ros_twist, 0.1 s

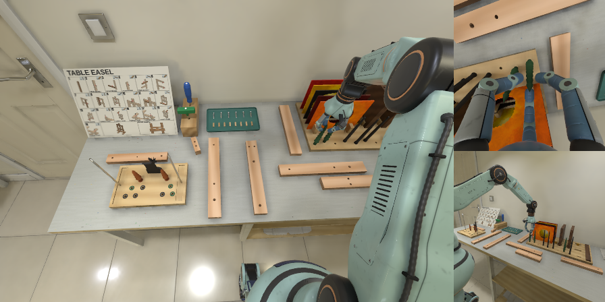R 568 -161 135, 0 0 -100, 64 77 0, 24, tips 0 -20 147, 18 10 146, -17 10 146. Base. Camera 40 213 742, 54 3 -84, 5 -100 0

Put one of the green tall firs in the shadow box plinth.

twist: {linear: {x: 0.000, y: 0.005, z: 0.003}, angular: {x: 0.00, y: 0.00, z: 0.00}}
gripper: {position: 0.016}
thumb: {thumb_x: 0.000, thumb_y: 0.016, thumb_z: 0.000}
index: {index_x: -0.011, index_y: -0.006, index_z: 0.000}
middle: {middle_x: 0.000, middle_y: 0.000, middle_z: 0.000}
cmd_vel: {linear: {x: 0.000, y: 0.000}, angular: {z: 0.00}}
